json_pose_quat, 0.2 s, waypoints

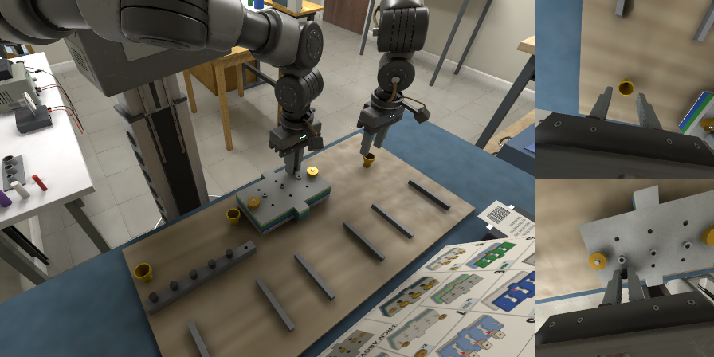R 461 86 72, 0 0 -100, -14 -99 0, 12. L 549 291 72, 0 0 -100, -13 -99 0, 42. Camera 799 -312 554, -52 48 -71, 68 73 -1
{"right": {"position": [0.461, 0.086, 0.072], "rotation": [0.000, -0.998, 0.070, -0.001], "gripper": 0.012}, "left": {"position": [0.549, 0.291, 0.072], "rotation": [0.002, -0.998, 0.064, 0.002], "gripper": 0.042}}

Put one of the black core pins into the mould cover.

{"right": {"position": [0.462, 0.086, 0.069], "rotation": [0.001, -0.998, 0.070, -0.001], "gripper": 0.000}}
